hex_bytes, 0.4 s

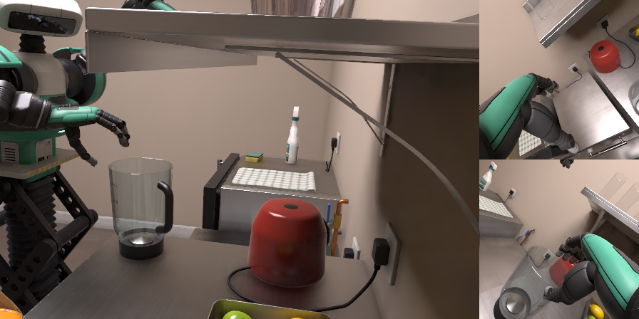R -274 207 841, 48 84 25, 74 -54 39, 59, tips 15 10 124, 21 83 125, 4 84 125, -12 85 122, -27 85 109. L -172 1 1059, 0 100 0, -99 0 15, 96, tips 15 12 123, 21 -106 124, 4 -106 125, -13 -107 122, -28 -104 102. Camera 448, 1 24 97, 100 -6 0

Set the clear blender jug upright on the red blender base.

8257E08738008008008D38018228018007B98018007C28018007AC8018007AB801801800800800800800000800800800800800800800800800800800800800800800
